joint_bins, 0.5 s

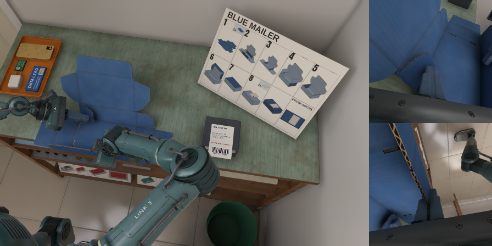R joints 94 36 -128 108 96 -32 -31, 397 -83 35, -1 43 -90, -100 -4 -1, 3. L joints 66 35 -98 84 -56 22 -63, 513 18 37, 22 -79 -57, -96 -27 0, 0. Torso joints 415. Base. Camera 156 -402 984, 40 7 -92, 19 -98 1

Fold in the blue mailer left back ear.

128 128 128 128 128 128 128 0 124 138 135 134 131 139 116 0 128 128 128 128
